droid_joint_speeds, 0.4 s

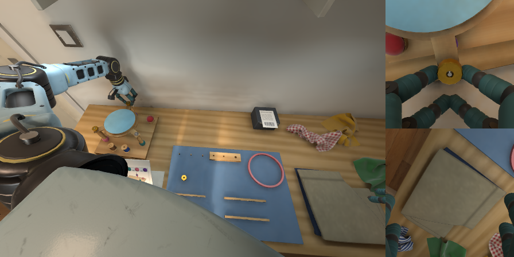R joints 86 94 -89 113 89 -87 -41, 378 -439 283, 0 0 -100, 50 87 0, 112, tips 19 -66 131, 19 66 131, -19 66 131, -19 -66 131. L joints 66 77 -91 65 96 -60 -94, 436 593 138, 9 2 -100, -17 99 0, 18, tips 19 17 130, 19 -17 130, -19 -5 130, -19 5 130. Torso joints 811. Base. Head 29 57. Camera 114 34 717, 47 26 -84, 48 -88 0

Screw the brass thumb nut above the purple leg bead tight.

[0.00, 0.01, 0.00, 0.01, 0.00, 0.00, 0.00, 0.00, 0.000, 0.000, 0.000, 0.000, 0.000, 0.000, 0.000, 0.000, 0.000, 0.000, 0.000, 0.000, 0.00, 0.01, 0.00, 0.01, 0.00, 0.00, 0.00, 0.93, 0.002, 0.052, 0.024, 0.000, -0.075, 0.044, 0.000, -0.071, 0.052, 0.000, 0.076, 0.052, 0.000, 0.000, 0.000, 0.000, 0.00, 0.00]
